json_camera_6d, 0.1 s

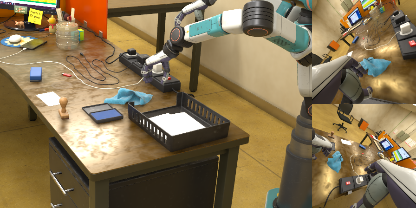R 136 -302 2131, -5 91 41, -96 -16 22, 93, tips 15 -10 122, 21 103 119, 4 105 123, -13 105 119, -28 101 98. L 1 -94 2019, -3 92 40, 91 20 -37, 38, tips 15 -21 122, 21 -74 123, 4 -74 123, -12 -76 120, -28 -77 107. Camera 858, 5 -91 -41
{"right": {"position": [0.136, -0.302, 2.131], "rotation": [-0.262, 0.382, -0.886, -0.964, -0.155, 0.218], "gripper": 0.093, "thumb": [0.015, -0.010, 0.122], "index": [0.021, 0.103, 0.119], "middle": [0.004, 0.105, 0.123], "ring": [-0.013, 0.105, 0.119], "little": [-0.028, 0.101, 0.098]}, "left": {"position": [0.001, -0.094, 2.019], "rotation": [0.417, -0.352, 0.838, 0.908, 0.196, -0.370], "gripper": 0.038, "thumb": [0.015, -0.021, 0.122], "index": [0.021, -0.074, 0.123], "middle": [0.004, -0.074, 0.123], "ring": [-0.012, -0.076, 0.120], "little": [-0.028, -0.077, 0.107]}}

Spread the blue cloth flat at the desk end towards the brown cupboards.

{"right": {"position": [0.136, -0.302, 2.131], "rotation": [-0.261, 0.382, -0.887, -0.964, -0.155, 0.218], "gripper": 0.093, "thumb": [0.015, -0.010, 0.122], "index": [0.021, 0.103, 0.119], "middle": [0.004, 0.105, 0.123], "ring": [-0.013, 0.105, 0.119], "little": [-0.028, 0.101, 0.098]}, "left": {"position": [-0.023, -0.079, 2.054], "rotation": [0.419, -0.354, 0.836, 0.907, 0.203, -0.369], "gripper": 0.039, "thumb": [0.014, -0.020, 0.122], "index": [0.021, -0.075, 0.123], "middle": [0.004, -0.075, 0.123], "ring": [-0.012, -0.076, 0.120], "little": [-0.028, -0.077, 0.107]}}
